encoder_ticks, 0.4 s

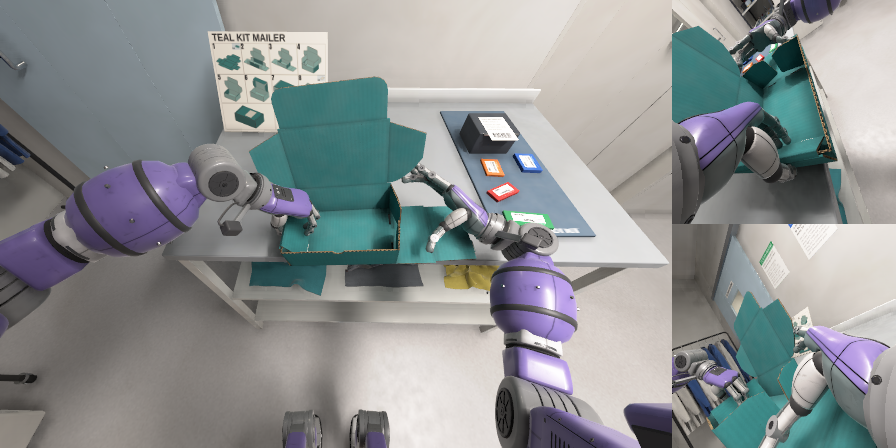R joints 30 12 19 86 101 -78 -20, 471 -164 928, -5 97 -23, 92 14 38, 96, tips 15 -37 106, 28 143 98, 4 120 123, -17 145 97. L joints 71 46 -62 109 69 -60 -20, 457 90 871, 5 7 -100, -32 95 5, 33, tips 13 -22 125, 24 -69 126, 6 -72 126, -10 -41 64. Torso joints 451. Base. Head 0 54. Camera 150 0 1326, 58 0 -81, 0 -100 0
2390,2189,2264,3025,3197,1155,1815,96,15,-37,106,28,143,98,4,120,123,-17,145,97,2855,2575,1338,3287,2831,1367,1817,33,13,-22,125,24,-69,126,6,-72,126,-10,-41,64,451,0,0,2048,2048,2668

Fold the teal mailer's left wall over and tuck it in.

2390,2189,2263,3024,3197,1153,1814,96,21,-34,112,24,133,108,4,123,122,-15,131,110,2855,2574,1337,3286,2828,1366,1821,18,15,-25,124,24,-69,126,7,-69,125,-10,-41,65,451,0,0,2048,2050,2667
